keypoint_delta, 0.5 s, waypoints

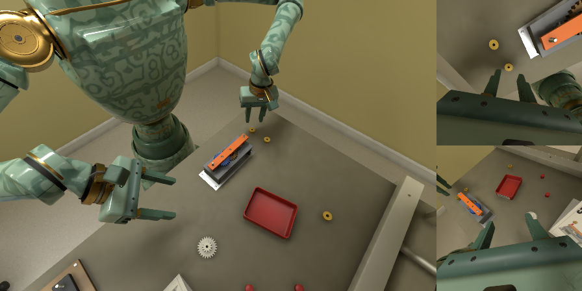R -106 409 154, 74 67 8, 12 -1 -99, 66. L 125 511 476, 1 100 -2, -100 1 -5, 36. Base. Camera 588, 0 82 58, 100 0 0

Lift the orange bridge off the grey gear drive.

R500500500 L482462487469482439473482397 B500500500
